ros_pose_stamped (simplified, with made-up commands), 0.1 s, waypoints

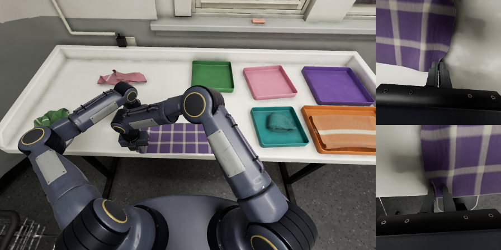R 400 218 14, 0 -4 -100, 3 -100 4, 15. L 534 225 21, 0 -9 -100, -3 100 -9, 2. Base. Head 0 56. Camera 44 3 745, 56 0 -83, 0 -100 0
right_pose: {position: {x: 0.3998, y: 0.2180, z: 0.0140}, orientation: {x: 1.000, y: 0.017, z: 0.000, w: 0.021}}
right_gripper: {position: 0.0151}
left_pose: {position: {x: 0.5338, y: 0.2246, z: 0.0207}, orientation: {x: -0.016, y: 0.999, z: -0.043, w: 0.001}}
left_gripper: {position: 0.0025}
base: {forward: 0.0000, left: 0.0000, turn_left: 0.000}
head: {pan: 0.001, tilt: 0.979}

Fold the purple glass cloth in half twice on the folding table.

right_pose: {position: {x: 0.3998, y: 0.2140, z: 0.0120}, orientation: {x: 0.999, y: 0.017, z: -0.001, w: 0.030}}
right_gripper: {position: 0.0101}
left_pose: {position: {x: 0.5341, y: 0.2239, z: 0.0214}, orientation: {x: -0.016, y: 0.999, z: -0.036, w: -0.002}}
left_gripper: {position: 0.0014}
base: {forward: 0.0000, left: -0.0001, turn_left: 0.000}
head: {pan: -0.014, tilt: 0.972}
